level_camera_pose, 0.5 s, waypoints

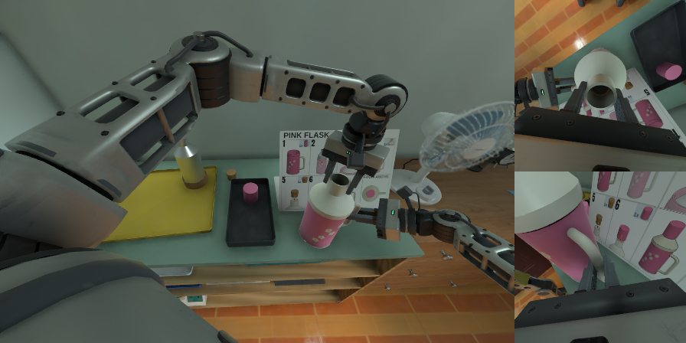R 293 464 305, -74 47 48, 54 0 84, 14. L 204 314 295, 0 100 0, -75 0 66, 48. Base. Head 28 43. Camera 565, 0 68 73, 100 0 0
R573616326426547548554500584014 L551579324500600500425500566048 B500500500 E500500

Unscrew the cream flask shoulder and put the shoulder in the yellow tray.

R573617326426548547554500584000 L551579324500600500406500466038 E499500
